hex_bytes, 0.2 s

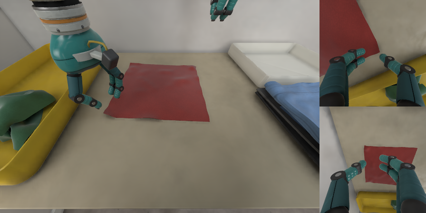R 152 58 390, 0 100 9, 0 9 -100, 30, tips 0 -24 146, 12 23 147, -12 23 147. L -138 200 206, 0 100 0, -55 0 -83, 33, tips 0 24 145, 12 -25 147, -12 -26 147. Base. Head 0 49. Camera 257, 0 75 66, 100 0 0

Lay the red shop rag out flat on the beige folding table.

800800800800800800C1A8008008008008008008008008007A773F6928117FA6D0C06800800800800800800800814808800800800800800
